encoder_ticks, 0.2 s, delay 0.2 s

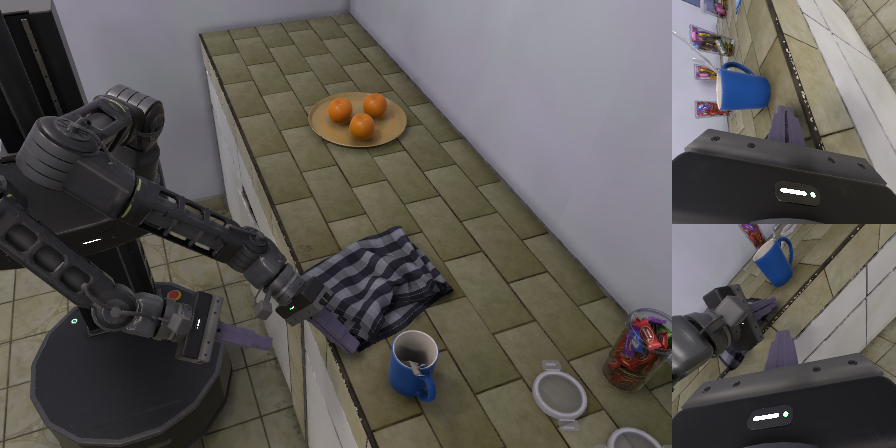R joints -33 67 0 82 -82 -24 68, 542 336 51, 22 84 -50, 82 -44 -36, 0. L joints -34 74 -75 118 -13 -29 -22, 580 489 21, 62 55 -56, -42 -37 -83, 2. Torso joints 568. Camera 1091 252 879, -67 26 -70, 35 94 2
1675,2805,2045,2985,1116,1777,2824,0,1661,2887,1190,3386,1900,1716,1798,2,568

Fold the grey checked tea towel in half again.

1675,2805,2046,2984,1117,1777,2824,0,1655,2887,1185,3391,1902,1715,1796,13,568
